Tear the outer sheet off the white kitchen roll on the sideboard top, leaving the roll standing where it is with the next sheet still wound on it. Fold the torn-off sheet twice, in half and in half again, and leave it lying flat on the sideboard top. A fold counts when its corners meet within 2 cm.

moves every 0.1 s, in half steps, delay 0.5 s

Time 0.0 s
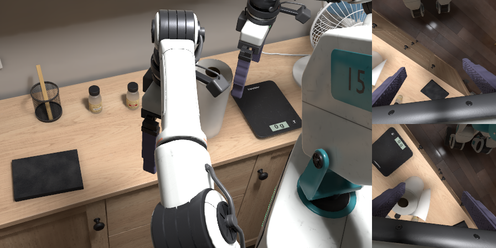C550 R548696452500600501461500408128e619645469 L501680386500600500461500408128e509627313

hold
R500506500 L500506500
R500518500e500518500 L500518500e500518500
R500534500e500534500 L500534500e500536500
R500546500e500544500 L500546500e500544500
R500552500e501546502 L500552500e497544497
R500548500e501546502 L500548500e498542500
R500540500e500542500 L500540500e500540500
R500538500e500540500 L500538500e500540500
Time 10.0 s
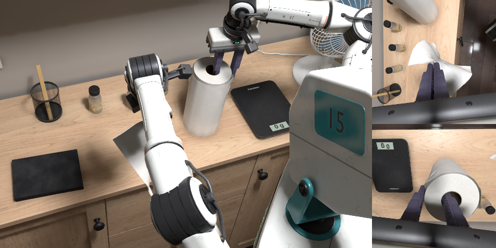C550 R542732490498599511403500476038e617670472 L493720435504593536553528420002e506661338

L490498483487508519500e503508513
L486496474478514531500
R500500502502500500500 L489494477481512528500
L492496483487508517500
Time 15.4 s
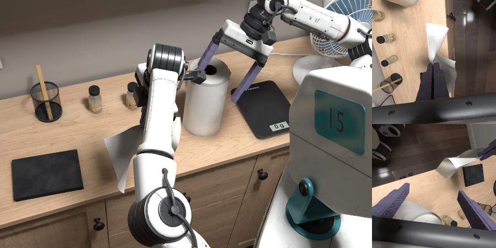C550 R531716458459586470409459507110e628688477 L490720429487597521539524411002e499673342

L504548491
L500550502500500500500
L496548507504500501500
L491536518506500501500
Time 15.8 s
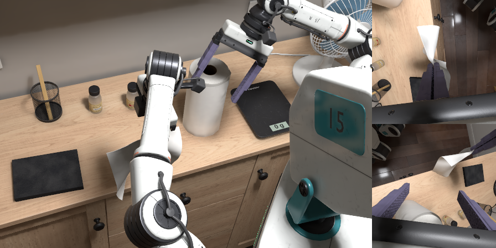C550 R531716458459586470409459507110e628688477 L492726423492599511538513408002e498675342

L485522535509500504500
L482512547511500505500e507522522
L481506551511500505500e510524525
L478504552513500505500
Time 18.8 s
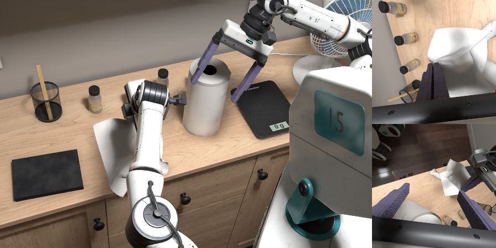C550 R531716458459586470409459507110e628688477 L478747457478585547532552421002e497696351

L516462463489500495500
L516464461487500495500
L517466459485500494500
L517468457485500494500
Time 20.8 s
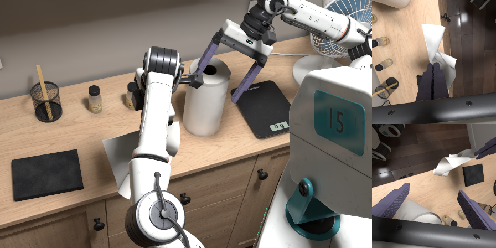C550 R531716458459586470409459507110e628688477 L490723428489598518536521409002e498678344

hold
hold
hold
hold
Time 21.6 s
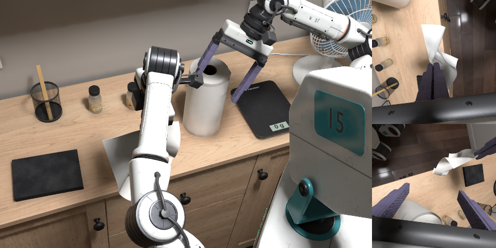C550 R531716458459586470409459507110e628688477 L490723428489598518536521409002e498678344

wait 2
L505502487496500499500
L511504474492500498500
L518508455489500495500
L523510442485498492500
L526514437483500494500
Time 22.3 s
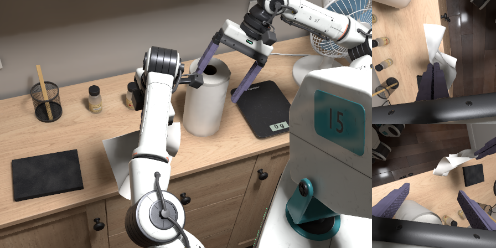C550 R531716458459586470409459507110e628688477 L490723428489598518536521409002e498678344

L525520440483500494500
L520534454487500495500
L512548468491500496500
L507560479493500496500
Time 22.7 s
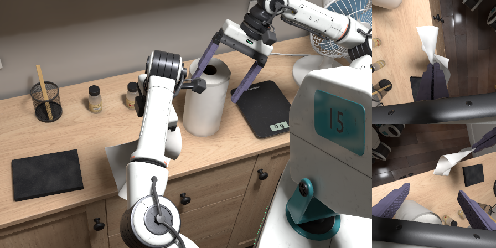C550 R531716458459586470409459507110e628688477 L493724419492599511537513408002e494678340

L505566487495500497500
L503570495
L500572500498500500500
L499574506
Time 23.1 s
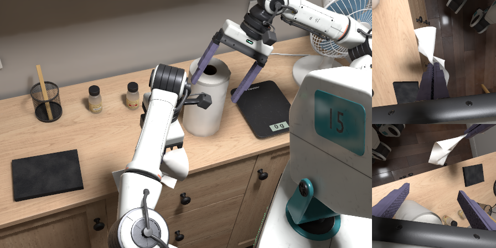C550 R531716458459586470409459507110e628688477 L498730410495600502537504407002e491679336

L498574510
L494568515
L491560520502500500500
L487542534504500501500
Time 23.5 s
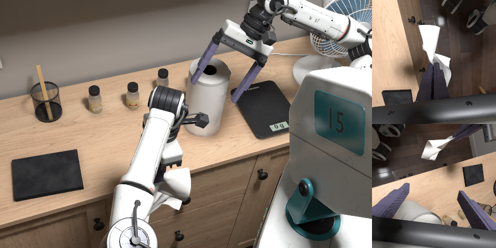C550 R531716458459586470409459507110e628688477 L498746407497600499537500407002e487688335

L482524545506500501500
L478512552507500504500
L476508556509500504500
L477506558509500504500
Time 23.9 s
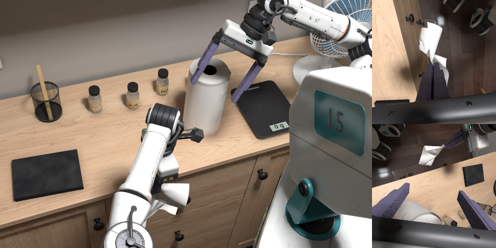C550 R531716458459586470409459507110e628688477 L497760410497600498537500407002e486694336

L477506558509500504500
L477504556513500505500
L476504554517500506500
L477502552520500509500
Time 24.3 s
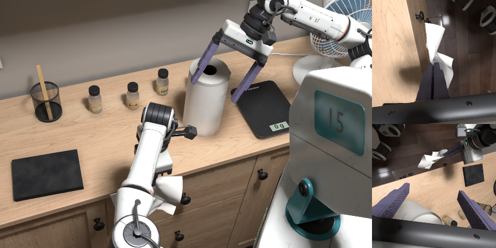C550 R531716458459586470409459507110e628688477 L493765420495600503537504407002e489698342

L480500553524500510500
L481498551524500510500
L479496548524500510500
L482494547522500510500
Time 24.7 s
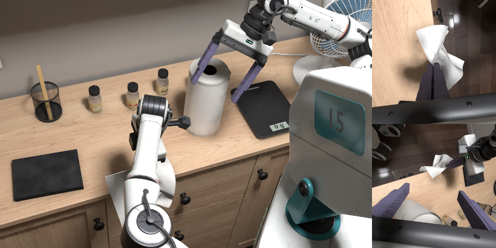C550 R531716458459586470409459507110e628688477 L488766433492599512537514408002e495701350

L483494543521500507500
L485496533517500506500
L490498522511500505500
L497498512
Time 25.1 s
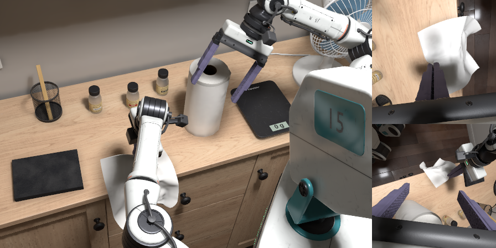C550 R531716458459586470409459507110e628688477 L483766445485594529535533412002e494702350

L499498504502500500500
hold
hold
hold
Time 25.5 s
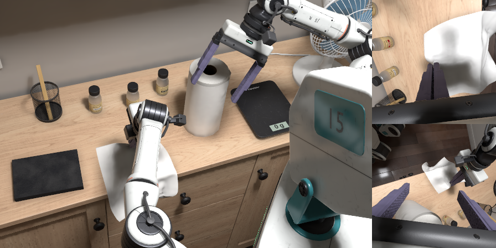C550 R531716458459586470409459507110e628688477 L481765452480590539534544417002e494703350

hold
hold
hold
hold
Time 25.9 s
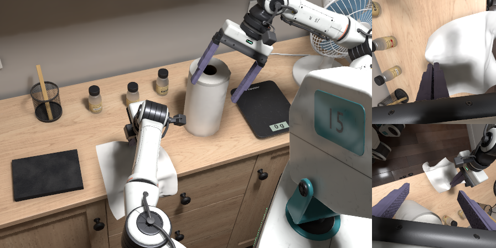C550 R531716458459586470409459507110e628688477 L480765452480589540533545417002e494703350

L496498509506500501500
L493496519511500505500
L489494528515500506500
L485490535519500507500
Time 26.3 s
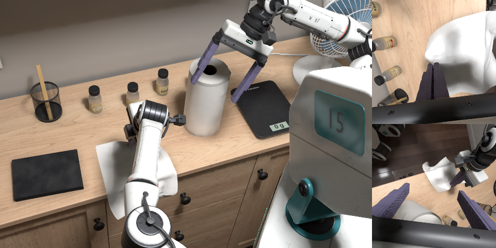C550 R531716458459586470409459507110e628688477 L480765452480589540533545417002e494703350

L484488537519500507500
L485484535518500509500
L487480534518500509500
L488478532517500506500
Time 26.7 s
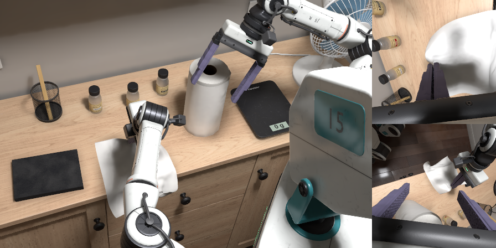C550 R531716458459586470409459507110e628688477 L479764456478586546532551420002e494704350

L489480526513500505500
L493486519509500504500
L498492510
hold
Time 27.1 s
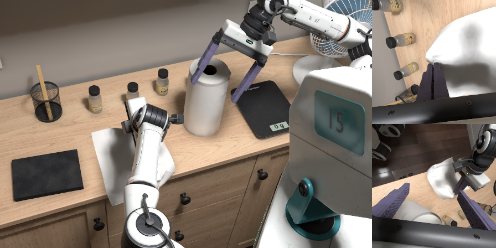C550 R531716458459586470409459507110e628688477 L476761463474578556529562427002e494705350

hold
hold
hold
hold
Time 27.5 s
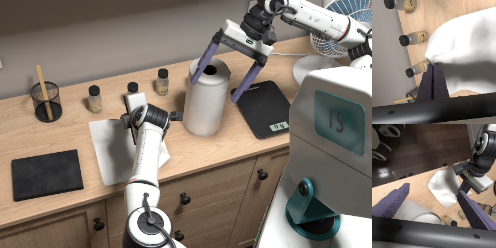C550 R531716458459586470409459507110e628688477 L474758468471572563527569433002e495705351

hold
R494520499503502505472
R488538497507502512460
R488540497509502513460 L500500502
R489536493510500511460
R487534493508502508460e422650524
R486534498508504510500e450606502
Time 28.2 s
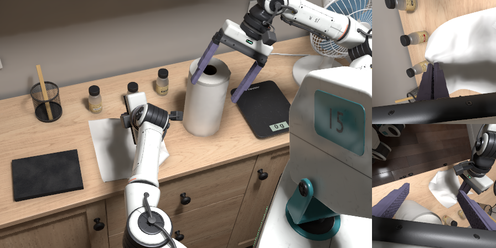C550 R531716458459586470409459507110e628688477 L474758468471572563527569433002e495705351

R492534498508504508500e479570493 L500500500502500500500
R489546495511504513460
R477568492517504521460
R468582494519508523470
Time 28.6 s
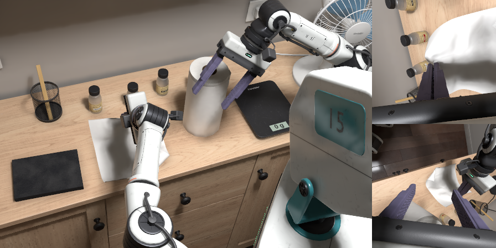C550 R528725457450583476414449505070e618719483 L474758468471572563527569433002e495705351

R463584499515512520500
R455582505512514518495
R446578511507518512500
R438576515502520509500
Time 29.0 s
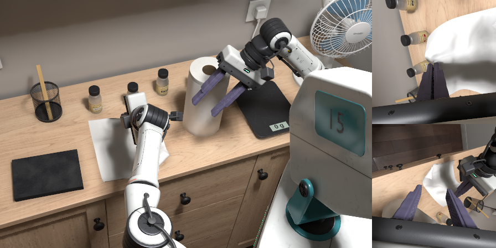C550 R526732456443580482418443504044e614733481 L474758468471572563527570433002e495705351

R435576519500520508500e491542463
R445570515500518506500e489540462
R459558508501512504500e489530470
R470548503501506502503
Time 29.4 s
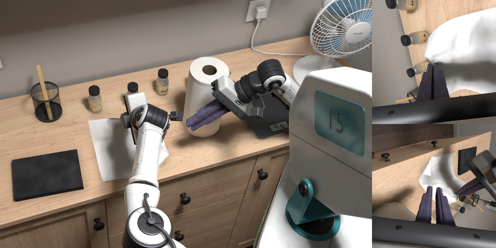C550 R518750456430571496429430503008e617756469 L474758468471572563527569433002e495705351

R477542500500502500503
R484536498499502498503
R484534496499500498496
R486530498
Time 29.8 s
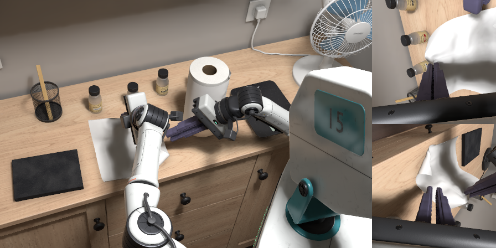C550 R505766459426567507434426512008e616765461 L474758468471572563527569433002e495705351

R490524499
R494516499
R499514498
hold
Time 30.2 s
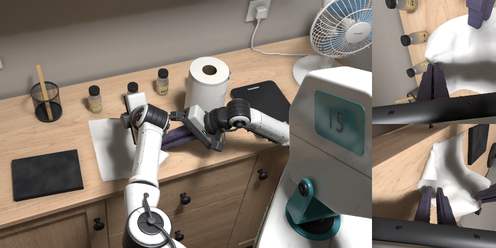C550 R499776459426567509435426514011e614769457 L474758468471572563527569433002e495705351

hold
hold
hold
hold
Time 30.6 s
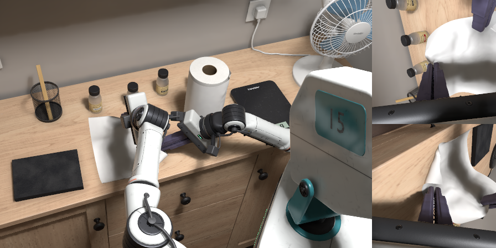C550 R497779459425566509435425513003e614770456 L474757468471572563527570433002e495705351

hold
hold
hold
R502510492499498496500
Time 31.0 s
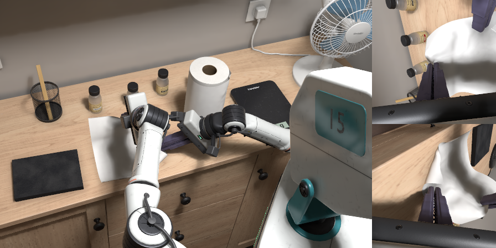C550 R497779459425566510435425513003e614770456 L474758468471572563527570433002e495705351

R507506487499496496500
R514504479497492495500
R521504474497488495500
R523504473497484495500
R524504471495484495500e517490504
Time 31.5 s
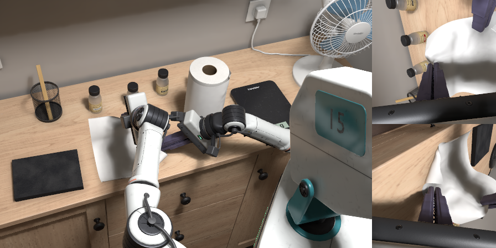C550 R497779459426566510435425513003e614770456 L474758468471572563527569433002e495705351

R526504471498484493500
R526504471498482493500
R528504472497480495500
R527504474499480496500
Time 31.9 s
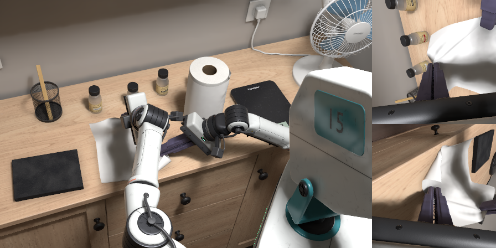C550 R500779454426568503433426508003e617768457 L474758468471572563527569433002e495705351

R527502474499482496500
R527502476499482496500
R524502479499484498500
R519498482499486498500
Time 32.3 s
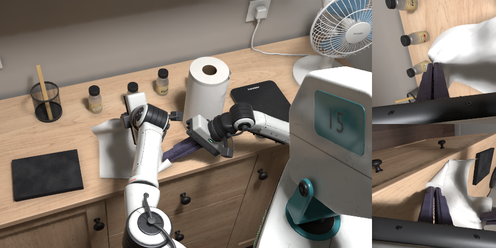C550 R506779448429570493430429500003e621765459 L474758468471572563527569433002e495705351

R517490490501490496500
R516478502505492497507
R521462507507490498500 L500500500
R526450511507488498540
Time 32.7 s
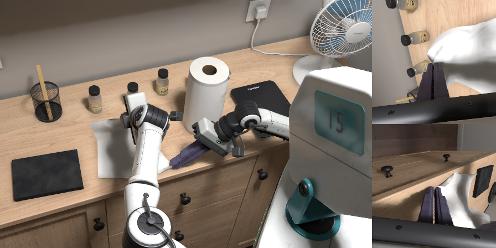C550 R511779444432571484429430491003e626762460 L474758468471572563527570433002e495705351

R527440517505490495539e493470527
R523436522506494493540e485466533
R520432528504500493540e484458537
R519432532502504492500e484452537
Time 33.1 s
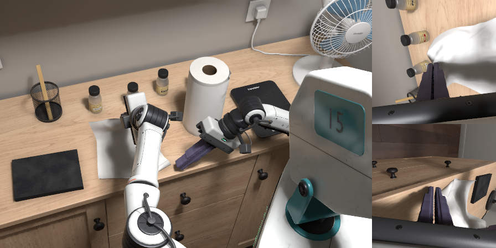C550 R514776443434573481429431485006e627759462 L474758468471572563527569433002e495705351

R515442529501502494500e488456530
R509458521501502496500
R506478510
R501494502
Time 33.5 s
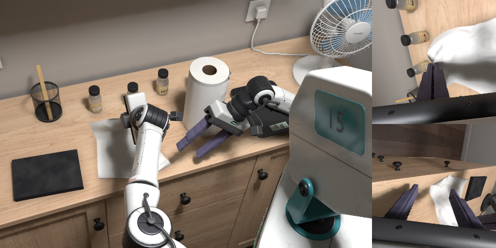C550 R520763447438576481427435478082e626752468 L474758468471572563527569433002e495705351

hold
hold
R491510502500504502478
R481522501499508506460
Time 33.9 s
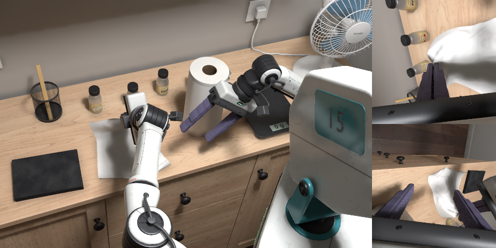C550 R523751452441579483424438479090e623743475 L474758468471572563527569433002e495705351

R470534503498512510460
R464540503497516512460
R460542502495520513460
R460544504495520513460
R461544507497518514460
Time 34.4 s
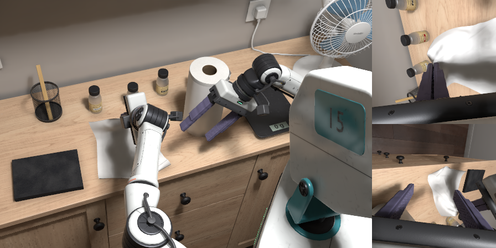C550 R522752452440578484424438480090e623743474 L474758468471572563527569433002e495705351

R462544505497518514469
R463540501497516512500
R467536500499512506500
R470532497
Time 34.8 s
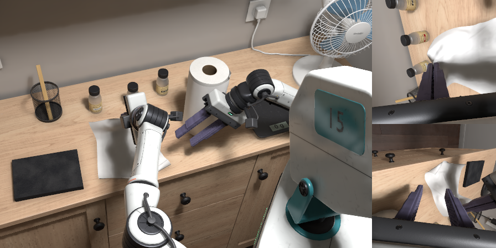C550 R515760453432573489428431490050e624751470 L474758468471572563527569433002e495705351

R473528493
R475526494500500498500
R477526494499500496500
R481522495 L500502498498500500500
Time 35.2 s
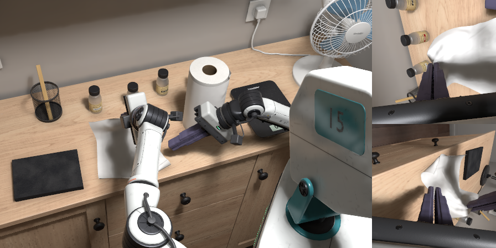C550 R506770454425566496434425501004e624759463 L474758468471572563527569433002e495705351

R487516495 L503502495496500499500
R496508491500496498500 L506500491495500497500
R505506487501492496500 L507500489495500497500
R511506482499490496500e503498503 L508500485493500496500
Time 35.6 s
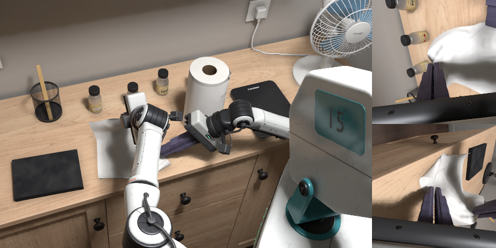C550 R499777452425566498434425503004e618764461 L474758468471572563527569433002e495705351

R516506477500486494500 L513500481490500498500
R517506475500484494500 L514500479488500497500
R517506475500484494500 L513500481489500495500
R514506479500488494500 L510500484491500496500
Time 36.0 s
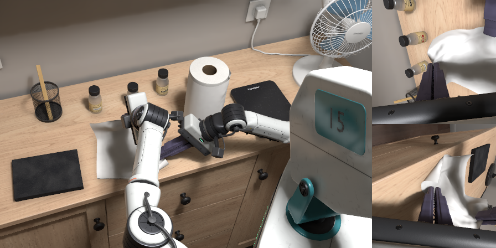C550 R497779451426567497433426502003e616764462 L475758467472574561528567431002e495704351

R510506484499490496500 L507500487493500496500
R507506489
L502500500
hold
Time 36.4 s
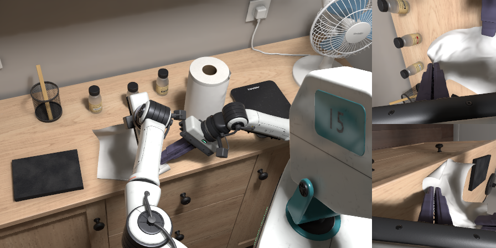C550 R500779447428569490431428495003e617762463 L478758463474579555530561427002e495702350

hold
hold
hold
hold
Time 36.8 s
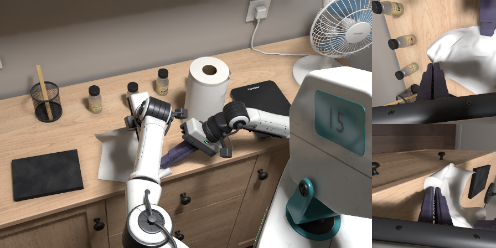C550 R501779444430570486431429491003e617761464 L479758460476582552531557424002e495702350

hold
R504502491501494496500
R506500483501488494500
R507498473503486495500
R508498467503484497500
R511498466503484497500
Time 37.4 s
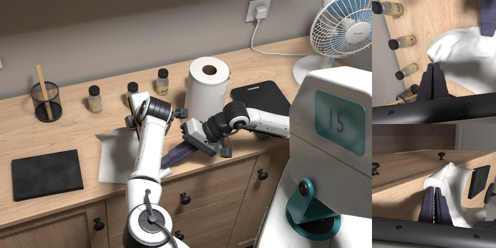C550 R501779444430570486431429491003e617761464 L479758461476582552531557424002e495702350

R511500466503484497500
R510500468502486499500
R509502473503488497500
R504510484503492495500
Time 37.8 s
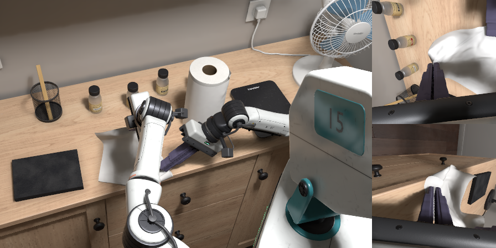C550 R502779440433572482430431483004e615760466 L479758461476582552531557424002e495702350

R500516494501498494500
R497524497502500492500
R496528499502500492500
R496528499501500494500e487512493
